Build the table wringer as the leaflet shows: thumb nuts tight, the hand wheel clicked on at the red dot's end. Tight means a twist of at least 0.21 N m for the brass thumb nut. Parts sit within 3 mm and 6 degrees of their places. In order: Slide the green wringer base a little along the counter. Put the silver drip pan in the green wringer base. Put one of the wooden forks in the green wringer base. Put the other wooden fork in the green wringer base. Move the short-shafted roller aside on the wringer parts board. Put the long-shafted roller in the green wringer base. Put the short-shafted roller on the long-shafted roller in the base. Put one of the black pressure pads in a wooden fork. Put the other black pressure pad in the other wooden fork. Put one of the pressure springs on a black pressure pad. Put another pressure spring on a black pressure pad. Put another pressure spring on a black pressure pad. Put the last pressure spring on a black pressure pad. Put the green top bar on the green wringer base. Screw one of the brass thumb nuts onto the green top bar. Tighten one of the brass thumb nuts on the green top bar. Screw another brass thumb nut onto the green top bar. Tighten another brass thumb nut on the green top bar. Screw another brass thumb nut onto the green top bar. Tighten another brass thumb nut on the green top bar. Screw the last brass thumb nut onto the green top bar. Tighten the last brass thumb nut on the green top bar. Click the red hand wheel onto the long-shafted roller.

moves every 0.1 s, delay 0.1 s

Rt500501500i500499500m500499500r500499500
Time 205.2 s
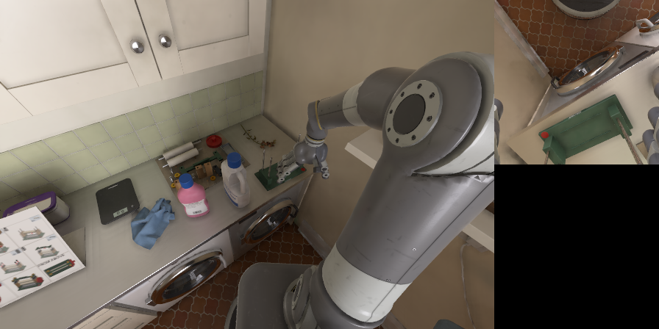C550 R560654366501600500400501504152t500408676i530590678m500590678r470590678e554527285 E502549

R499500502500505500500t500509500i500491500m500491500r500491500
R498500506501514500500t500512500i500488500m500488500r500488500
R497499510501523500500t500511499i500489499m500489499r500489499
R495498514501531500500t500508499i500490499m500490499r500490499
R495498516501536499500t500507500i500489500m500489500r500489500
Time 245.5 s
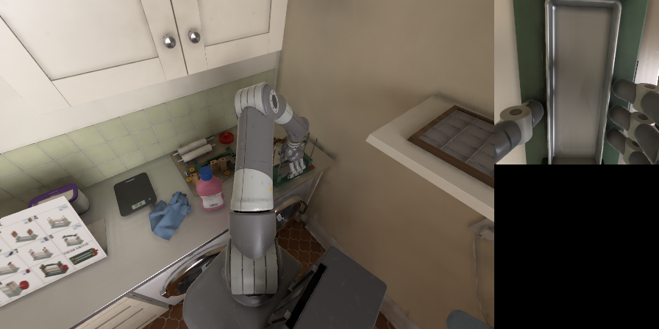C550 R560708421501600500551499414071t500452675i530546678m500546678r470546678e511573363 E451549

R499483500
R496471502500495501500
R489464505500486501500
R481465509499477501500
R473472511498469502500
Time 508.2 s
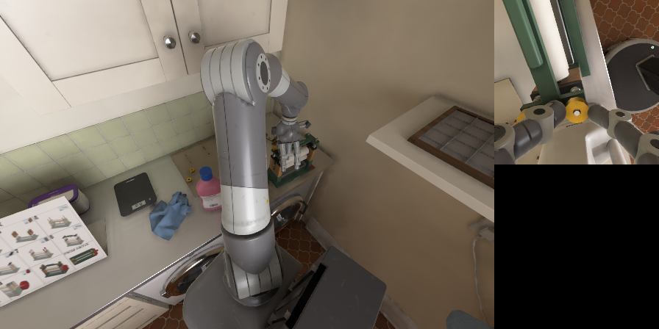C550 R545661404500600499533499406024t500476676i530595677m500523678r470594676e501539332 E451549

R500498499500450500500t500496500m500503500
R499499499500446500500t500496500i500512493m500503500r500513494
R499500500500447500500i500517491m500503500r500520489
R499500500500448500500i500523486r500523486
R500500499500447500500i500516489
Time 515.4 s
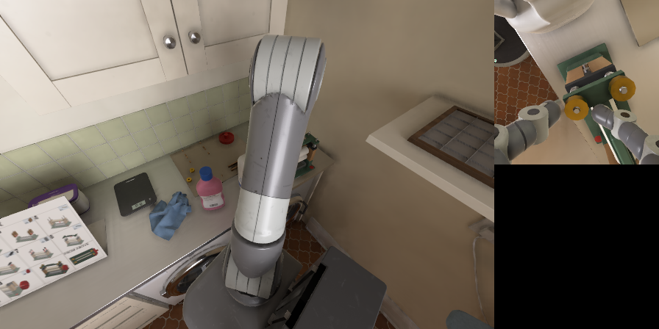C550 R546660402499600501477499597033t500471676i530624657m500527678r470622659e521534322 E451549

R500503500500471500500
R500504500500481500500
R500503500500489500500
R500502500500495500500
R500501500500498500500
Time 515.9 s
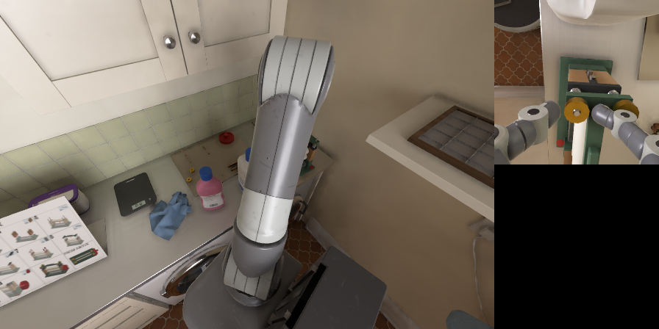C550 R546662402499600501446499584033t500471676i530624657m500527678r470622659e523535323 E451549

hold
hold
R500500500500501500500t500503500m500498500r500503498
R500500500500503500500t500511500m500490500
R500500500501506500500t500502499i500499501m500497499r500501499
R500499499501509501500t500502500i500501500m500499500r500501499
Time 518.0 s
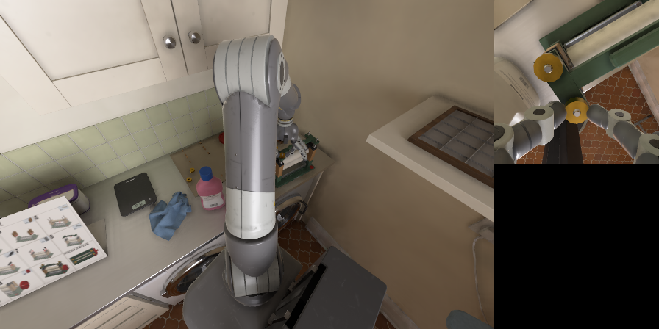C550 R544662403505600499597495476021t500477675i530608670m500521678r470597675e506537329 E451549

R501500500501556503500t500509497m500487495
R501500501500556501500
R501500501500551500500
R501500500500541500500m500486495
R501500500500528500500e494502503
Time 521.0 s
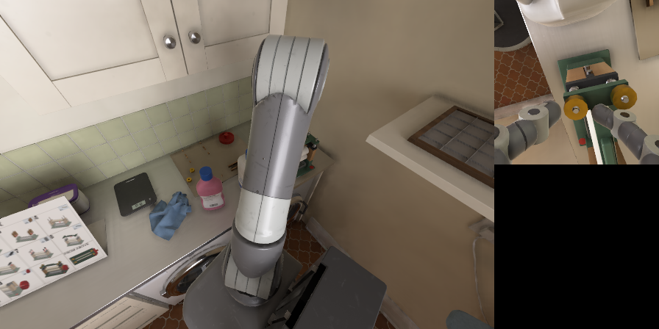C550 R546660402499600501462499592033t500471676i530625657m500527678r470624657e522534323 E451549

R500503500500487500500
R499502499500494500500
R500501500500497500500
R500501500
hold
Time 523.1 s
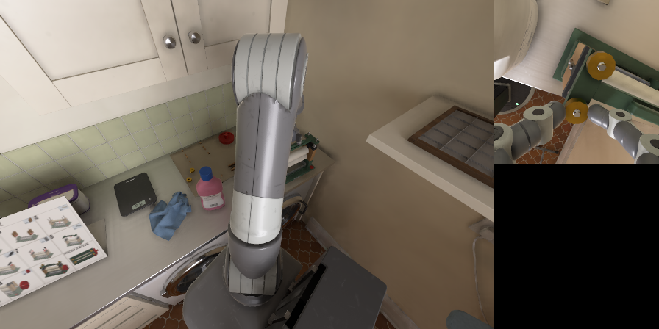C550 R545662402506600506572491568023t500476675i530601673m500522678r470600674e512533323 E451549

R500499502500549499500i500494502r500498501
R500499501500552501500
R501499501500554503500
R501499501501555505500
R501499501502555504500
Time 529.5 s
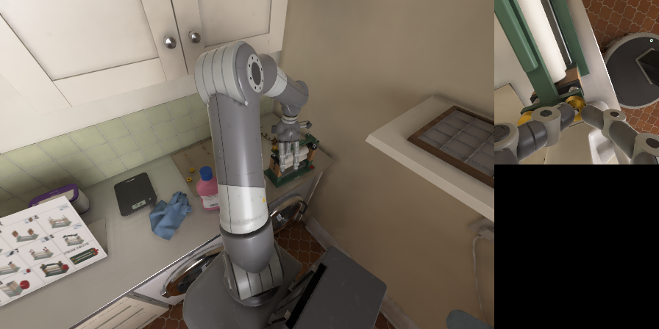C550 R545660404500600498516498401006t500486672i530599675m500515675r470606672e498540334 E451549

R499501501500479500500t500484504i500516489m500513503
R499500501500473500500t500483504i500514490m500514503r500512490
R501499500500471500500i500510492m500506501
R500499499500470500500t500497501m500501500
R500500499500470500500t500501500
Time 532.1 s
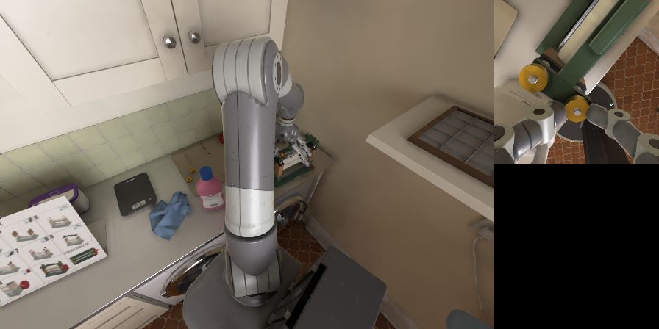C550 R544662402502600498593497463020t500476676i530616664m500520677r470616664e506537330 E451549

R502498503501510499500i500492505r500492505
R502498504501517499500i500492505r500492505
R502498505501523499500i500493504r500492505
R504498506501527499500i500492504r500492505
R505498507501528498500r500493504
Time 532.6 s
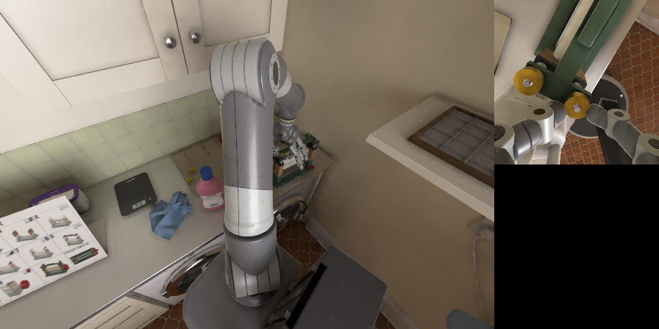C549 R543662402500600497580498440011t500480674i530604672m500515676r470604672e504538332 E451549

R508498509501527497500t500522490i500494503m500468482r500496502
R509499509501527498500t500518493i500494503m500472486
R510499508501527499500t500516494m500474488r500498500
R510502506500527499500t500511496m500477489r500498501
R509505505500526498500t500506498m500483492r500497501
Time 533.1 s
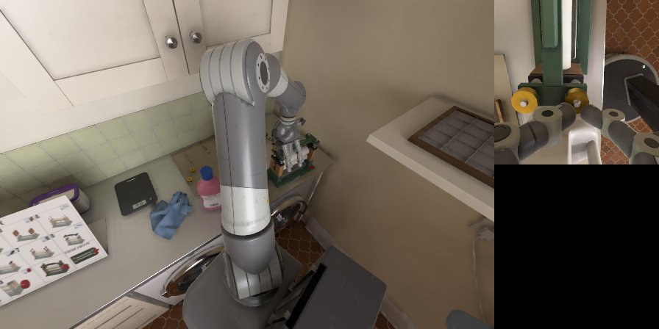C549 R543661403500600497541497409004t500487672i530595676m500514676r470597675e500540334 E451549

R511505505500523498500t500502500i500499500m500489496r500497501
R512505504500517498500t500498501m500493497
Rt500496502m500497499
Rt500495503i500502499m500499500r500502499
Rt500494503i500506497m500499500r500506497
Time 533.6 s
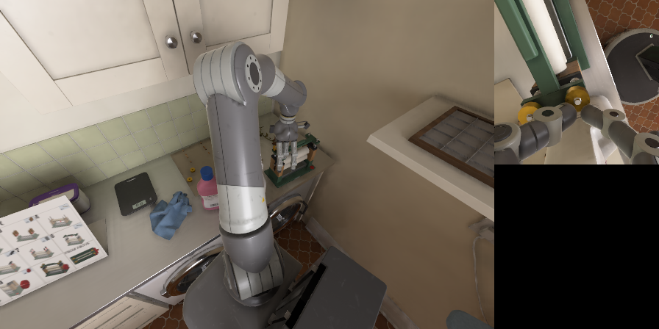C549 R543661404499600497513497401004t500488672i530594676m500515676r470594676e498541335 E451549

Ri500508496r500508496
Rt500493503i500509496m500499500r500509496
Rt500489503i500513493m500504500r500513493
Rt500485504i500519487m500509501r500516490
Rt500484504i500516489m500510502r500516489
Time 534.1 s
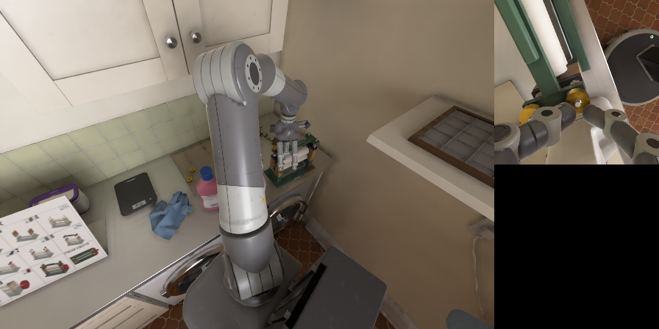C549 R544660404500600497513497401011t500484673i530608670m500518676r470608670e498541335 E451549

R502506500t500486503i500514489m500509502r500514489
Rt500490501i500507494
Rt500496501m500502500
Rt500499500i500503497r500503497
R500495501t500502500m500499500
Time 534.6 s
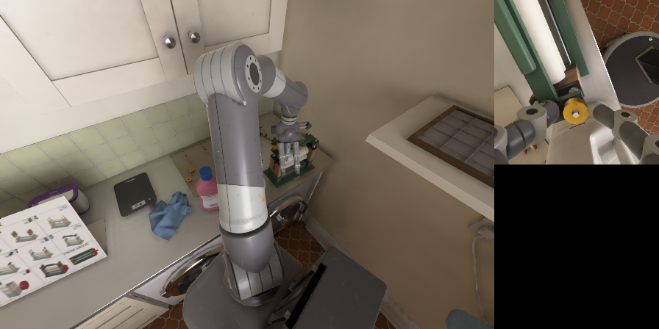C550 R545662404501600497513497401037t500468676i530621660m500528678r470622660e497541335 E451549

R500483500r500504496e504493491
R492473499501497498500
R479468498501491494500i500504496
R465468499501486491500
R456471500502483489500
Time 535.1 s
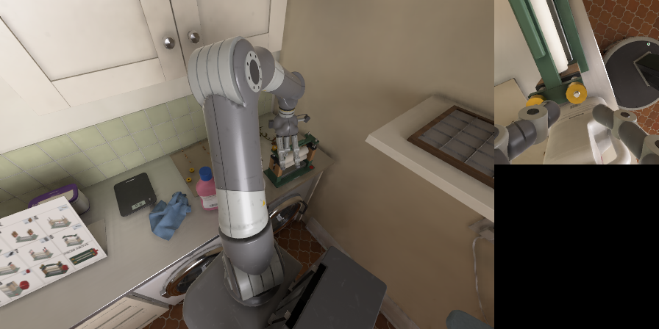C550 R538650403507600499522497402034t500470676i530622659m500527678r470622659e493535323 E451549

R453476499503482488500
R451480498504482489500
R448484497505482489500
R447489498505481490500
R447494499506482491500
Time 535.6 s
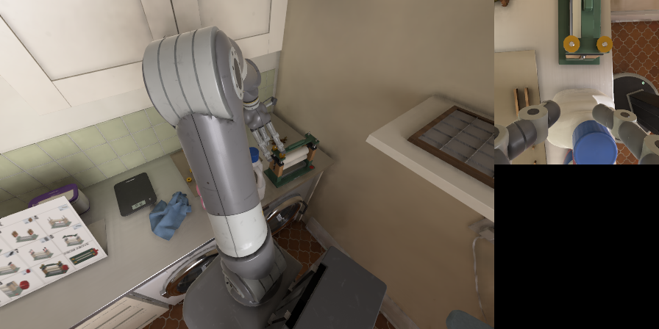C550 R512638403526596513553497416034t500470676i530622659m500527678r470622659e489528303 E451549

R447498500506482492500
R447503500506483494500
R448509501506484496500
R450514502506485497500
R452518503505486499500
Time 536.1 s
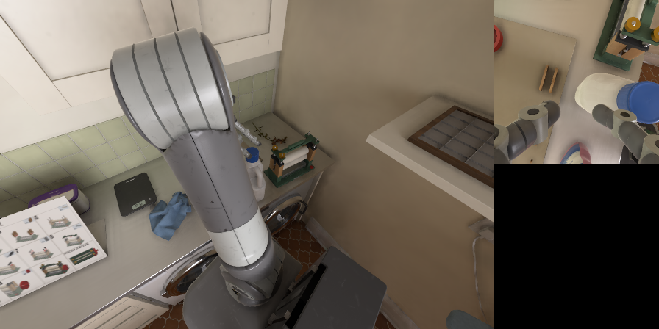C550 R483639404530589533578498437034t500470676i530622659m500527678r470622659e484527297 E451549

R454522504502488501500
R456526506501490502500
R459529509499493503500
R461532510497495504500
R463534512494497505500e479519529
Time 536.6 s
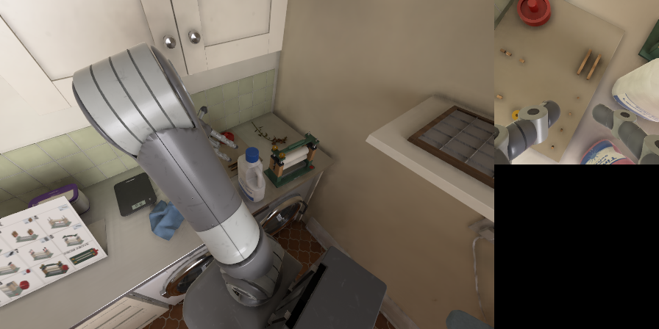C550 R458653407521589540588500453034t500470676i530622659m500527678r470622659e469534304 E451549

R465536513492500506500e482522535
R467538514490503507500e483526539
R469539515488505507500e485530543
R471540516487507508500e490534547
R473541516486509509500
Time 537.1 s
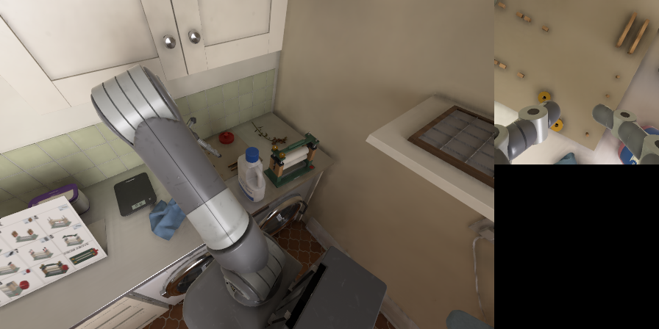C550 R439674413514596522586500448034t500470676i530622659m500527678r470622659e459550325 E451549

R476542515486509510500
R480541513488509510500
R486535510491507507500
R494527505495504504500
R498517502
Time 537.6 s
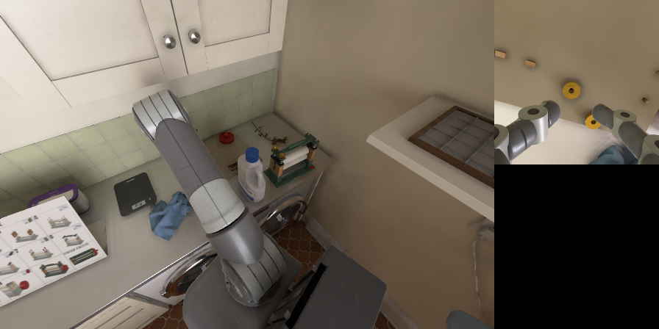C550 R427695418503600500577497436034t500470676i530622659m500527678r470622659e457570343 E451549

R501507501500500502500
hold
hold
hold
hold
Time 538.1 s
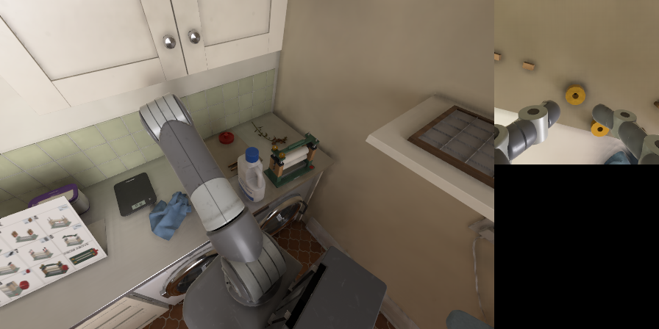C550 R427698419501600499577499436034t500470676i530622659m500527678r470622659e457571345 E451549

hold
hold
R500499500
hold
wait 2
R500510500t500499500m500501500
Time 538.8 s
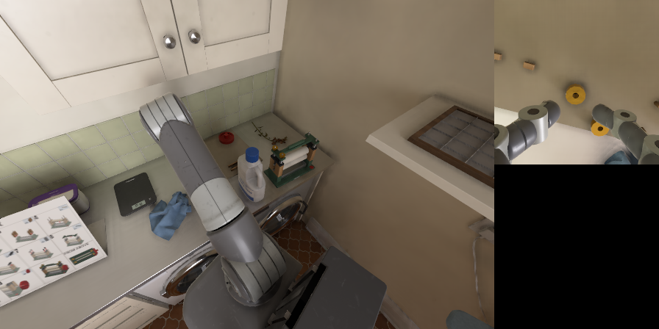C550 R427698419501600499577499436034t500470676i530622659m500527678r470622659e457570345 E451549

R501520500
R501523500
R501520500
R501513500
R500507499
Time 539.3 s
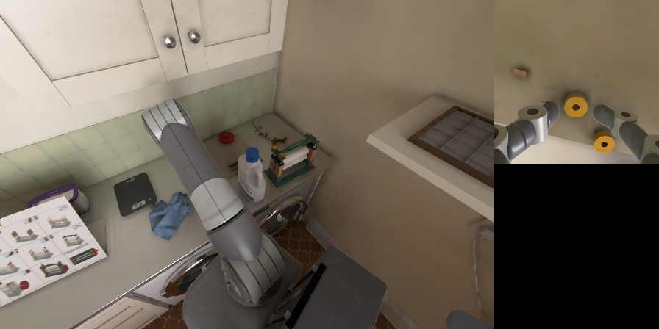C550 R427708419501600499577498436036t500469676i530622659m500528679r470622659e456576347 E451549

R500503500
R500503500
hold
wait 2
Rt500505500i500503497m500494500r500503497
hold
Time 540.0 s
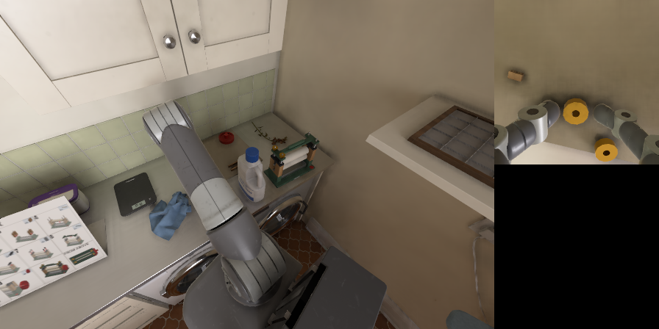C550 R427709419501600499577499436035t500470676i530622659m500528679r470622659e455577348 E451549

Rt500506500m500494500
Rt500506500i500503497m500495500
Rt500502499m500497499
Rt500505498i500502498m500492497r500502498
Rt500508497i500499501m500487495r500498502
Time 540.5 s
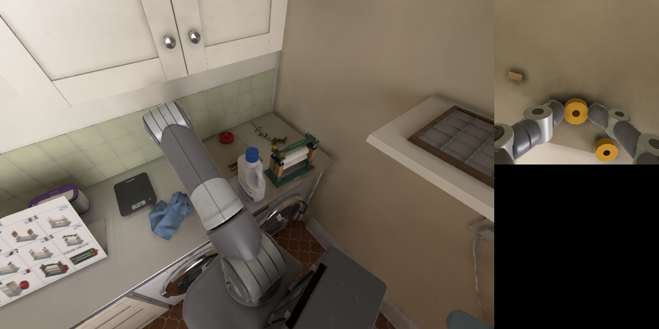C550 R427709419501600499577499436023t500475676i530621661m500521679r470621660e456577348 E451549

Rt500510497i500495504m500485495r500494505
R499499500i500493506m500486495r500492506
R499496500i500492506m500486495r500492506
R500492500i500493505r500494504
R500487500r500494504
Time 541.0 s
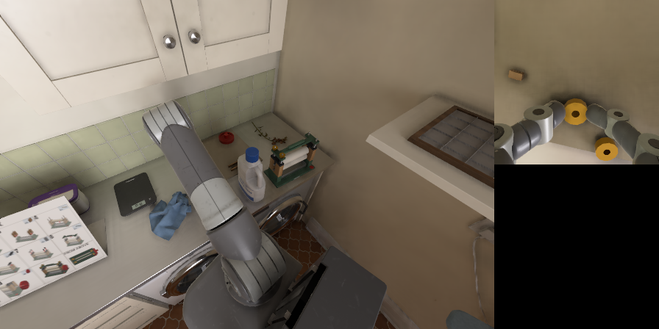C550 R427708419501600499577499436021t500476676i530611668m500520678r470612667e456576347 E451549

R500481500
R501475500i500501499r500494503
R501479499
R500490500r500496502
Rr500494503
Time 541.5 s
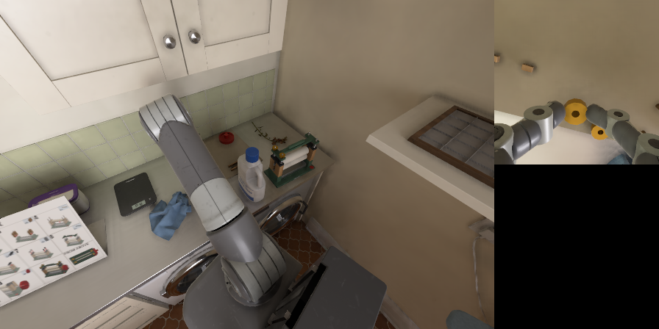C550 R427698419501600499577499436021t500476676i530604673m500520678r470603672e457570345 E451549

hold
hold
R510496502500492500500r500496502e511494504
R521492505500483500500
R532489509500475501500
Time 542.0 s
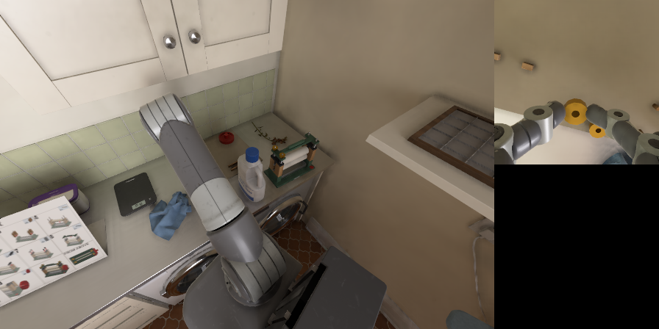C550 R430697420501600500582499443021t500476676i530603673m500520678r470597676e461568346 E451549

R539488510500469501500
R543486511500465501500
R545485511499464501500
R545485510499463501500
R545485510499463501500
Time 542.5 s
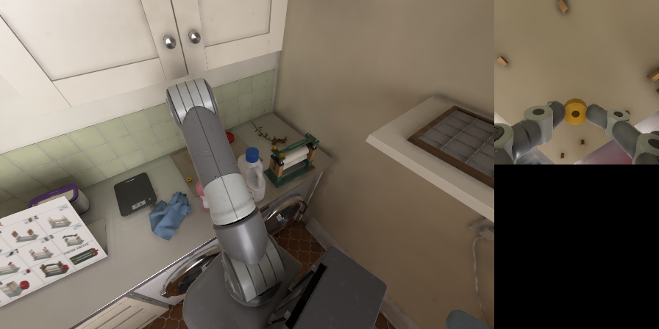C550 R452690425500600500600500503021t500476676i530603673m500520678r470596676e479560350 E451549

R545485510499463500500
R546485510499463500500
R546485510499464500500e538493502
R547485509499464500500
R547485509500463500500
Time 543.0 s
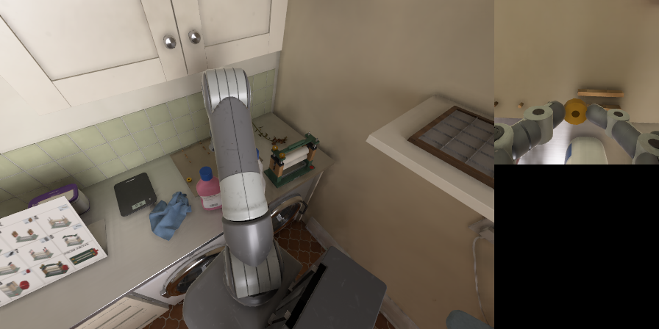C550 R478682430500600498574501568021t500476676i530603673m500520678r470596676e499556351 E451549

R547485508500463500500
R547485507499463500500
R548484506499463500500
R548485505499463500500
R548485504500463500500
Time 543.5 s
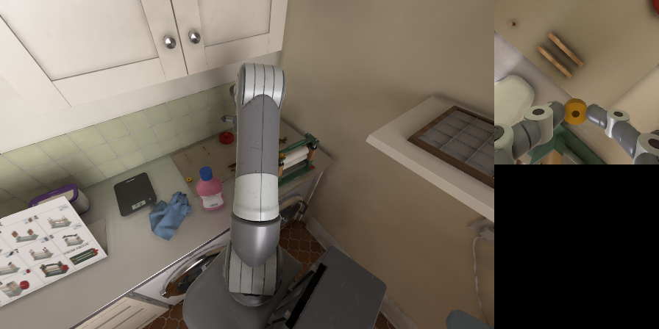C550 R505674434501600498510502599021t500476676i530603673m500520678r470596676e516554349 E451549

R548484504500463500500
R549484503500463500500
R549485501500464500500
R549486499500464500500e531501491
R549486498500464500500
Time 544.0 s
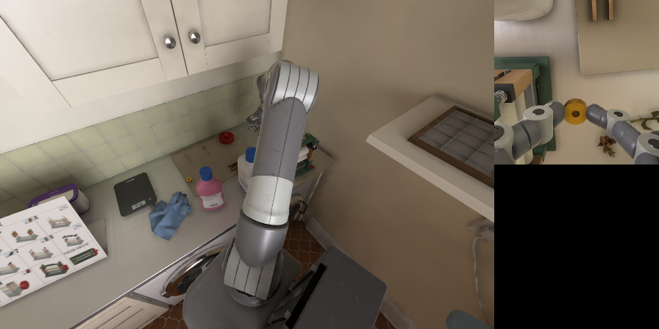C550 R533665436501600499443501582021t500476676i530603673m500520678r470596676e533554345 E451549

R550485498500464500500
R549486497500464500500
R549486495500465500500
R549487494499466500500
R549487494499466500500
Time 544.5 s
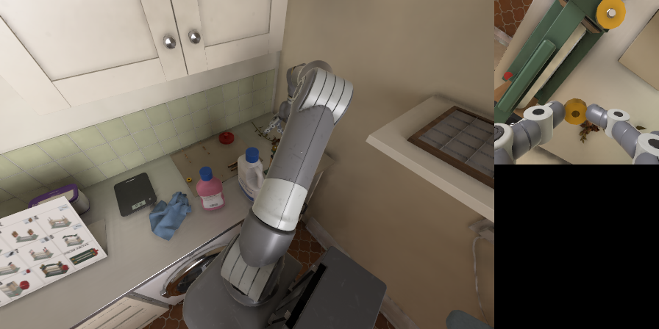C550 R561657435501600500404501526021t500476676i530603673m500520678r470596676e547556341 E451549

R549488494500466501500
R548490493500467501500
R547493492499469500500
R541498493499472500500
R526507497500482500500
